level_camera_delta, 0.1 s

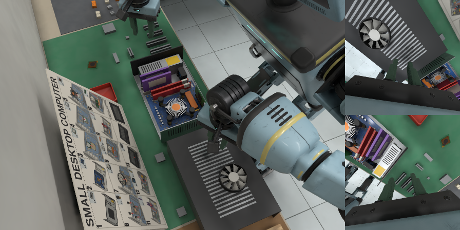R -108 685 720, 1 100 0, -96 1 26, 43. L 102 718 347, -1 100 0, -83 -1 56, 26. Base. Camera 1641, -2 86 51, 100 2 0

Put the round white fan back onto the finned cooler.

R500500500500500500500 L518494462500451499500
